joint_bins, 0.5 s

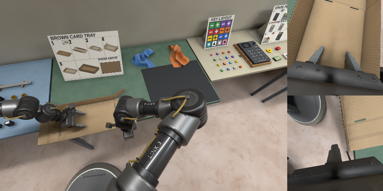R joints 95 51 -123 128 -64 -15 66, 374 -332 842, 0 0 -100, 99 12 0, 0. L joints 76 11 -109 91 -34 -9 78, 488 -66 798, 6 -56 -83, -99 -11 0, 69. Torso joints 740. Base. Camera 185 -363 1606, 47 -9 -88, -12 -99 4

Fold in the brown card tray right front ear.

116 129 127 117 136 121 116 0 128 128 128 128 128 128 128 162 128 128 128 128
